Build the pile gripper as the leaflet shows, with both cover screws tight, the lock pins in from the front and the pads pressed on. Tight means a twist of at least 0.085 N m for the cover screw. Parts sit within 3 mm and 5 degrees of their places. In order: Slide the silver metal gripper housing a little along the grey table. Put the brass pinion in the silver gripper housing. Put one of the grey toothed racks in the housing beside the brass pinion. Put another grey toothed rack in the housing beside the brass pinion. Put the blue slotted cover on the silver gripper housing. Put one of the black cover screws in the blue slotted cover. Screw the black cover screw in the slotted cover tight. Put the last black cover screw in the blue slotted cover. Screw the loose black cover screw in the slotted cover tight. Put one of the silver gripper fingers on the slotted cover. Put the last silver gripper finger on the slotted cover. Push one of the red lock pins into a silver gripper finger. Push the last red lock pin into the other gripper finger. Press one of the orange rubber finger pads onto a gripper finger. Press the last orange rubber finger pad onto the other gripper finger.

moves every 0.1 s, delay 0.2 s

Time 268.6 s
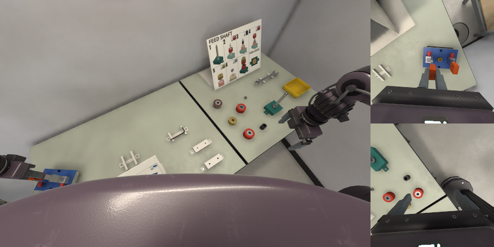C562 R606639311500600500501500400110e633550246 L364644270500600500400500506014e377544205

L501504499
L500503499
L500503499
L500503499
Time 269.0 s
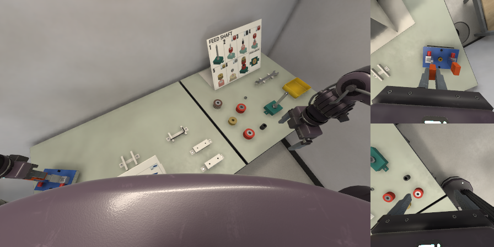C562 R606639311500600500501500400110e633550246 L364647271500600501400500505014e377544205

L501505498
hold
hold
hold
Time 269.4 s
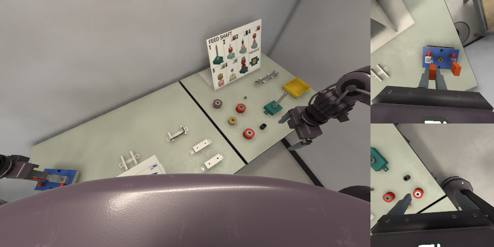C562 R606639311500600500501500400110e632550246 L363647271499600501400499505014e377544206

L500501498
L500498498
L501498498
L502498498
L502499498501500500500
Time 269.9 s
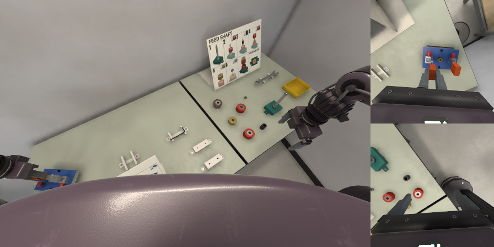C562 R606639311500600500501500400110e633550246 L364646271500600501400500505014e377544205

L501500499
L501502499
L500504499
L500504499
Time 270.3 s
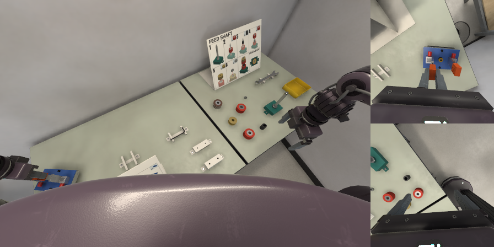C562 R606638311500600500501500400110e633550246 L364647270500600502400500505014e377544205

L500503499
hold
hold
hold
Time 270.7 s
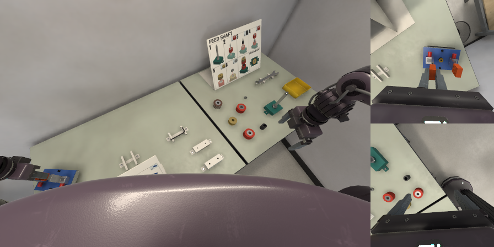C562 R606639311500600500501500400110e633550246 L364648270500600501400500505014e377544205

hold
hold
L502500500
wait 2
L501499500
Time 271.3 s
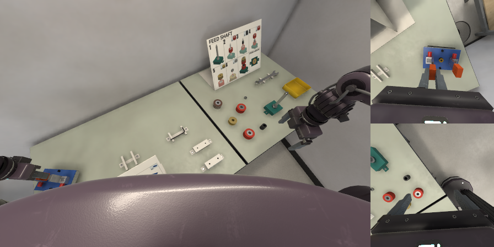C562 R606639311500600500501500400110e633550246 L365648271500600502400500505014e377544206

hold
hold
L500502499
L500506498
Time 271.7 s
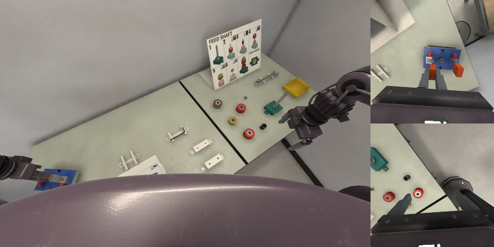C562 R606639311500600500501500400110e633550246 L365648271500600501400500505014e377544206

L499509499
L499508500
L500507499
L500506499
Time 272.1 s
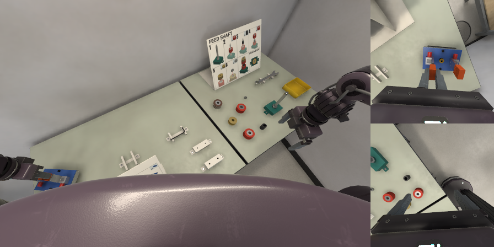C562 R606639311500600500501500400110e633550246 L365652271500600501400500505014e376544207

L499505499
L500504499
L500504500
hold
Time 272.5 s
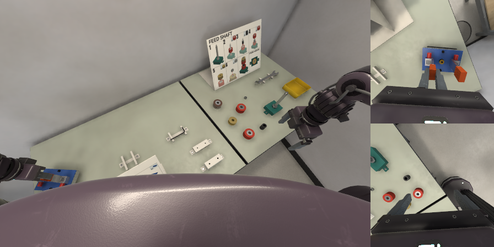C562 R606639311500600500501500400110e632550246 L364653271499600501400499505014e375544209

hold
L499503500
L498502500
L498501500
L498501500501499500519e501503498
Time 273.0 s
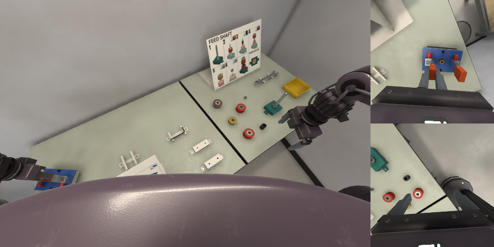C562 R606639311500600500501500400110e633550246 L364653271500600501400500505014e375544209

hold
hold
hold
hold
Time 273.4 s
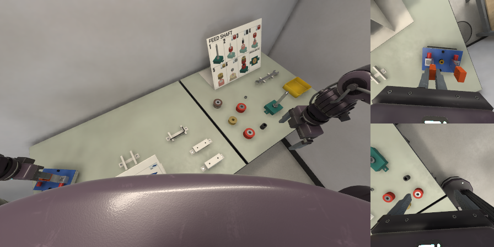C562 R606637311500600500501500400110e633550246 L364652271501600501400500504018e376544208

hold
hold
hold
hold
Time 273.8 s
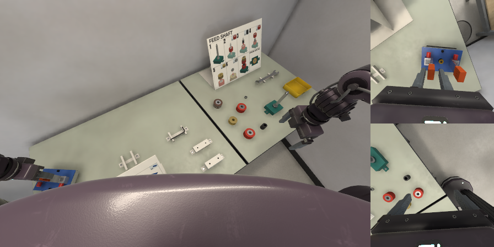C562 R606637311500600500501500400110e633550245 L364653271500600502400500504033e376544208

hold
L500495500
L500490500
L500485500
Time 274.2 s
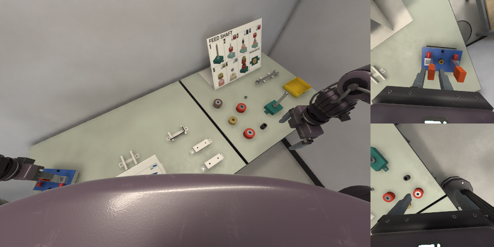C562 R606637311500600500501500400110e633550245 L364652271500600502400500504033e376544207

L502482499500500500540
L508477498500500500540
L517473498500500500540
L532474498500500500540
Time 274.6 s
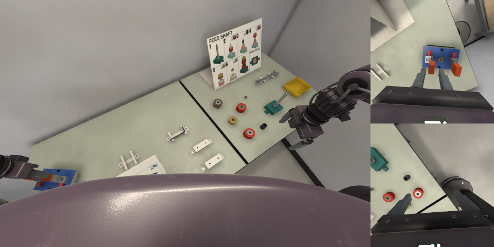C562 R606637311500600500501500400110e633550245 L366642271500600502400500504040e378543204

L545479498500500500540e504491495
L544485497500500500540e503485499
L536490496500500500534e502487502
L525495496e501496501
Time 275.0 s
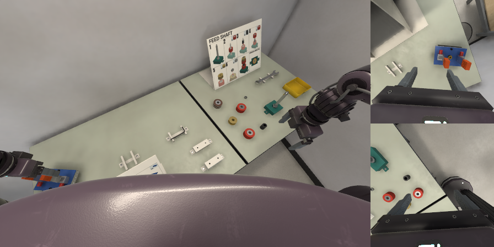C562 R606638311500600500501500400110e633550246 L381635271499600502400499504090e380539201

L515499498
L506501498
L502500499
hold
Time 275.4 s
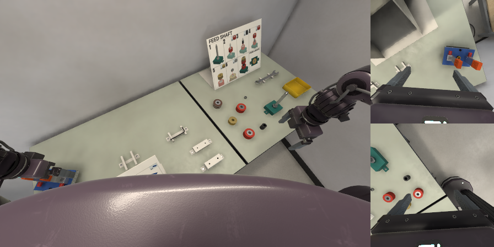C562 R606638311500600500501500400110e633550246 L389634270499600502400499504110e380538201

hold
hold
hold
hold
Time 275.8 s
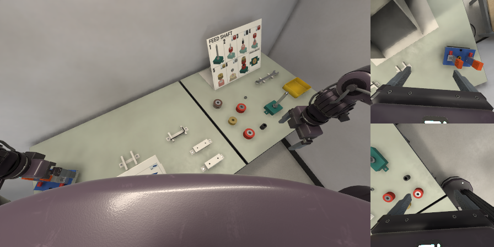C562 R606638311500600500501500400110e633550246 L389634270500600502400500504110e380538201

hold
hold
hold
hold
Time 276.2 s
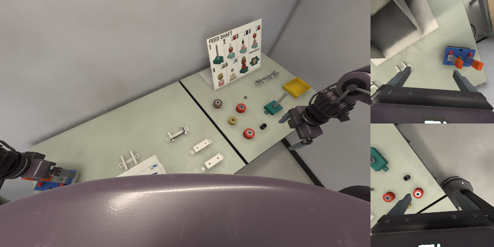C562 R606638311500600500501500400110e633550246 L389634270500600502400500504110e380538201

done
